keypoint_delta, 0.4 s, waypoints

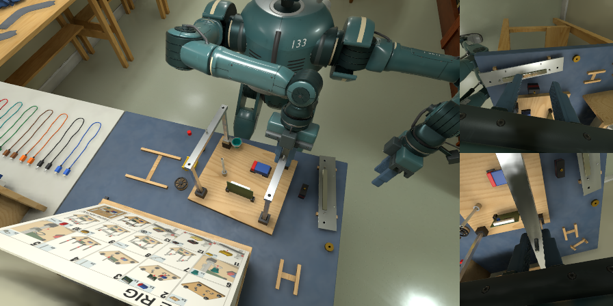R 105 568 317, -11 96 -24, 91 0 -41, 19. L 364 622 289, -28 95 -14, -49 -26 -83, 43. Base. Camera 805, -5 86 51, 100 6 0

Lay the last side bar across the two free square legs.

R500501500491500504509500496 L500500500
